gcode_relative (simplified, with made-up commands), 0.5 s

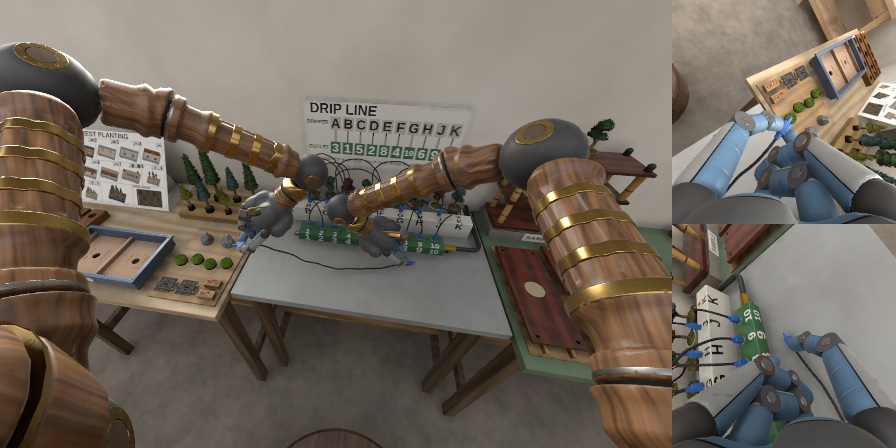R 687 -108 64, 19 -68 -71, -22 67 -70, 0, tips 0 33 125, 22 0 179, 0 -27 67, -22 -1 179. L 551 342 183, -22 67 -71, -21 68 70, 0, tips 0 -33 125, 15 0 177, 0 27 67, -13 0 175. Base. Camera 119 15 700, 72 12 -68, 16 -99 0

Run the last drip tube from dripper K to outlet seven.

T1 G91 G1 X-0.6 Y5.4 Z-1.4 A-0.1 B0.0 C0.5 S0.0
T2 G91 G1 X0.6 Y1.7 Z1.9 A0.3 B0.1 C0.0 S0.2
